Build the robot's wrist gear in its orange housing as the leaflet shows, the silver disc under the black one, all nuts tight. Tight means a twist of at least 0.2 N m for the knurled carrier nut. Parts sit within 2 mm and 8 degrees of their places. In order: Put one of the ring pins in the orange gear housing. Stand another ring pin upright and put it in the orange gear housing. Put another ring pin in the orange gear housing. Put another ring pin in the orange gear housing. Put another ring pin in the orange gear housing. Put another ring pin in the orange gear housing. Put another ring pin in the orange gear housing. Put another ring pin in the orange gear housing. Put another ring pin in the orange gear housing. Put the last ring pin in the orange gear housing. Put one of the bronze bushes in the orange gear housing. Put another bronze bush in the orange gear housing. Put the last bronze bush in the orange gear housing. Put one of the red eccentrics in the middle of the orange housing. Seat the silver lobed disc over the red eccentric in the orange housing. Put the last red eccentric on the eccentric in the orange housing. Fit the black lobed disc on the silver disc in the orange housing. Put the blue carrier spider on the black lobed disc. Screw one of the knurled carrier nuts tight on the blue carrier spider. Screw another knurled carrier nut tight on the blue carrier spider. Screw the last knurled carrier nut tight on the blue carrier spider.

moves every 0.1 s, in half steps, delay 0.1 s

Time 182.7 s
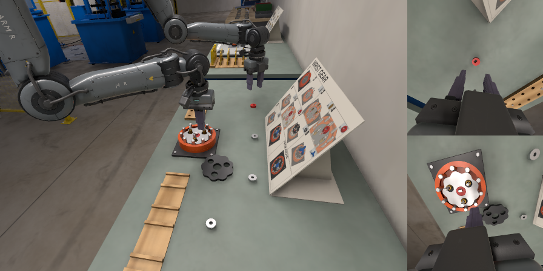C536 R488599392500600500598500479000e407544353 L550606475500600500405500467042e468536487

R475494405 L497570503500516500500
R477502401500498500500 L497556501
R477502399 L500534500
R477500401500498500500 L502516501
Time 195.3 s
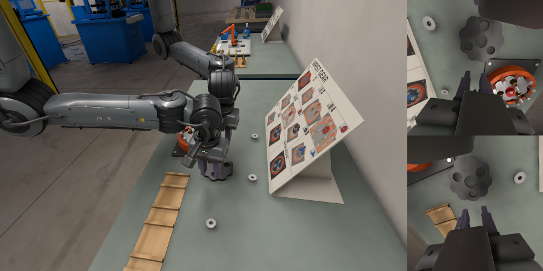C536 R495616355500600509594503466030e407542339 L507613387501600510406497533023e463544455

L500504500
L500500500500500500500
hold
hold
hold
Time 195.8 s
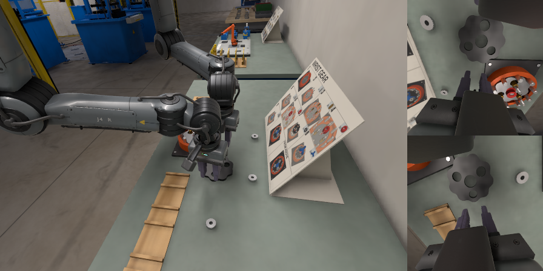C536 R495616355500600509594503466030e407543339 L507613387501600510406497533023e464544455

R500518500 L499518502
R500534500502498501500 L499536504499498502500
R501538503 L501540504
R501534503 L502536501500500500500
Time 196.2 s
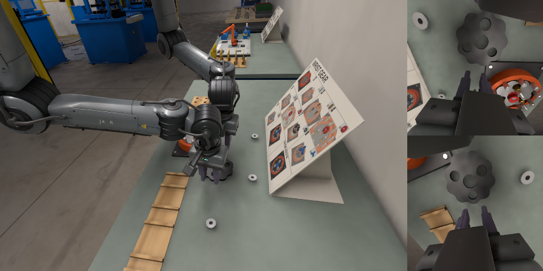C536 R495623355499599510594504467030e409543341 L507620388500600510405497532023e468543456

R500522500 L500526500
R501512503 L499514497
R503504510 L495506490
R504500514 L496502486
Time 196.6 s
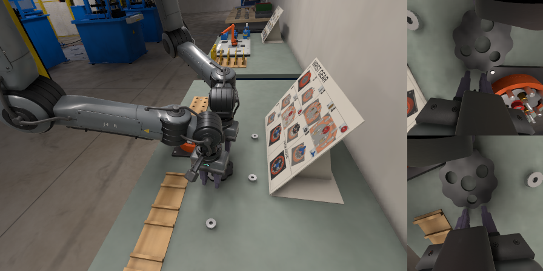C536 R496626356499599510594504467030e410543341 L507623387500600510406497533023e471543457

R504498512 L496502486
R505498510 L496502488
hold
R504498512
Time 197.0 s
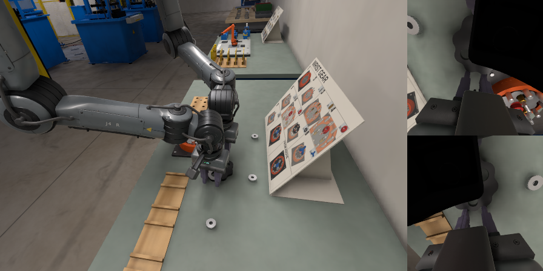C536 R496626356499600509594504467030e411543340 L507623386500599511406497533024e472543455

hold
hold
R504490512503500497500 L496492488
R504478512 L496482488
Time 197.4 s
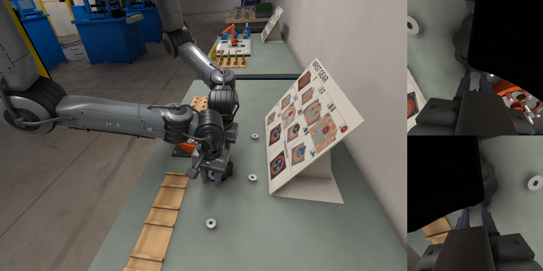C536 R496625357499600509594504467030e411543340 L507623386500599512406496533023e471543455

R505460510 L496464488
R507446511503500499500 L496448486
R507440511499500497500 L496444486491500501500
R507438511497500497500 L496446486487500502500
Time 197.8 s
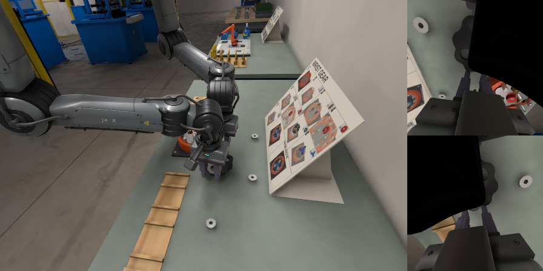C536 R496616356499600507594503467030e409543337 L506614386500599510406497533023e464544454

R507438511494500498500 L496450486487500502500
R507442511494500498500 L496456486485500501500
R507454511496500499500 L496466486
R506468513498500499500 L495476490491500501500
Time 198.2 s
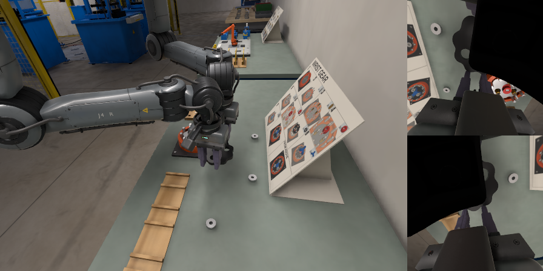C536 R496605356499600500594501466031e411543328 L506605386500600504406499533023e456544452

L498486489
hold
hold
R504494512
hold
